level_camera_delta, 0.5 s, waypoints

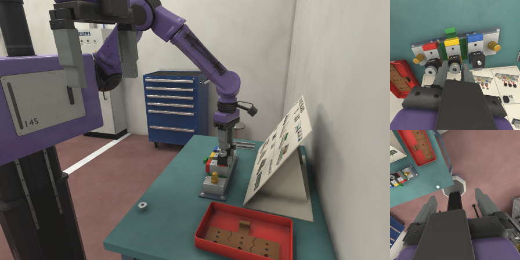R -138 43 369, 0 100 0, -47 0 -88, 94. L 105 341 767, 0 100 0, 62 0 79, 34. Base. Camera 468, -1 35 94, 100 2 0

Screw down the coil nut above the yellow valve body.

R500500500 L500499500500484500500 B500500500
